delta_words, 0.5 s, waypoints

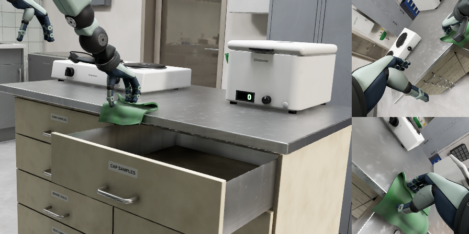R -139 207 1209, 6 100 7, 62 -9 78, 51, tips 12 4 104, 18 67 105, 3 68 105, -11 68 102. L -382 50 1246, 0 100 0, -61 0 -79, 81, tips 13 10 103, 18 -89 104, 3 -89 105, -11 -90 102. Camera 388, 1 20 98, 100 -5 0

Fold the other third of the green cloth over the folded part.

R left 3 up 1 near 3 tipnear 2 tipleft 1 close 44t501527498i499483498m500486498r500484500 L right 0
